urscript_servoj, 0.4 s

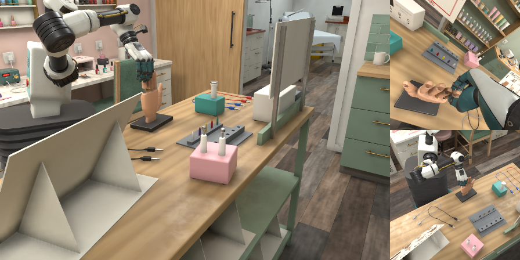R joints 33 124 120 -84 95 -90, 325 -388 212, -2 6 -100, 38 -92 -6, 10, tips 15 34 124, 21 59 125, 4 59 125, -12 54 121, -28 55 109. Torso joints 203. Base. Camera -127 -1580 503, 46 80 -38, 87 -50 1
servoj([0.5794, 2.1583, 2.0981, -1.4664, 1.6633, -1.5773])
rq_move(228)
set_thumb([0.015, 0.034, 0.124])
set_index([0.021, 0.059, 0.125])
set_middle([0.004, 0.059, 0.125])
set_ring([-0.012, 0.054, 0.121])
set_little([-0.028, 0.055, 0.109])
set_torso([0.203])
set_base([0.000, 0.000, 0.0000])

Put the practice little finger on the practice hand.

servoj([0.5809, 2.1160, 2.1228, -1.5003, 1.6850, -1.5520])
rq_move(255)
set_thumb([0.016, 0.049, 0.119])
set_index([0.021, 0.050, 0.122])
set_middle([0.005, 0.052, 0.123])
set_base([0.000, 0.000, -0.0002])
